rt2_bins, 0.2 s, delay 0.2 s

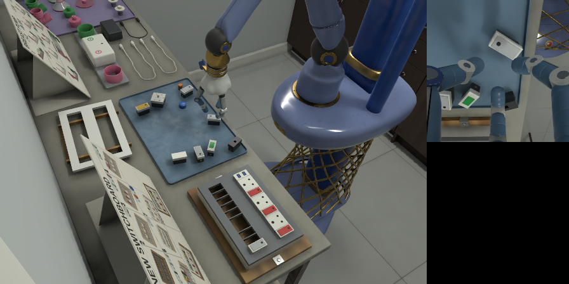R 409 -86 87, 0 1 -100, -86 52 0, 36, tips 0 -26 146, 22 13 146, -23 13 146. Base. Camera 891 677 927, -36 -57 -74, -87 49 5

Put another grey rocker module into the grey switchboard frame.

0 127 127 122 128 128 128 191 128 128 128 128 128 128 128 128 128 128 128 128
